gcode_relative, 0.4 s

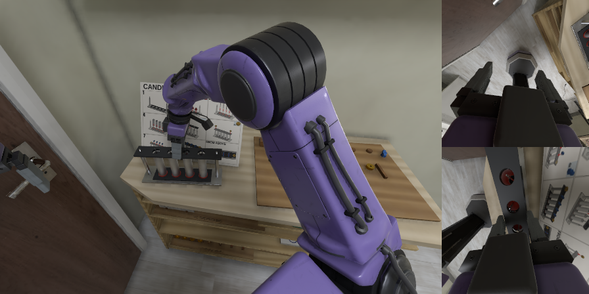R 567 -177 991, 5 17 -98, 80 -60 -6, 48. L 510 187 1106, 0 0 -100, 0 -100 0, 94. Base. Head -34 43. Camera 117 -45 1426, 60 -41 -69, -56 -83 0

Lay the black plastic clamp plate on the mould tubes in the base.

T1 G91 G1 X-1.7 Y4.0 Z-4.9 A-3.0 B-1.5 C0.0 S37.6
